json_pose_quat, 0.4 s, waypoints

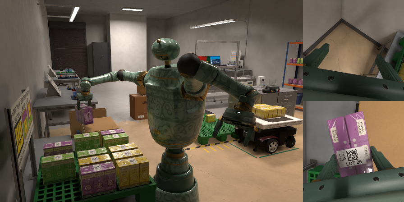R 373 -668 404, 4 -33 -94, -100 -10 0, 75. L 220 558 515, 74 16 -66, 21 -98 0, 110. Base. Camera 920 1043 838, -56 -80 -22, -82 57 0
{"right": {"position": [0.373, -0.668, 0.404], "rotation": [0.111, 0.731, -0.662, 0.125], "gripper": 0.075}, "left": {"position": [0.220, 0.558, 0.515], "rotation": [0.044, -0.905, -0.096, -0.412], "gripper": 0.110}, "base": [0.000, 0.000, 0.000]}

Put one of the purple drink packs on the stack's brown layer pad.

{"right": {"position": [0.338, -0.764, 0.394], "rotation": [0.128, 0.648, -0.742, 0.115], "gripper": 0.063}, "left": {"position": [0.220, 0.560, 0.515], "rotation": [0.044, -0.905, -0.097, -0.412]}, "base": [0.000, 0.000, 0.001]}
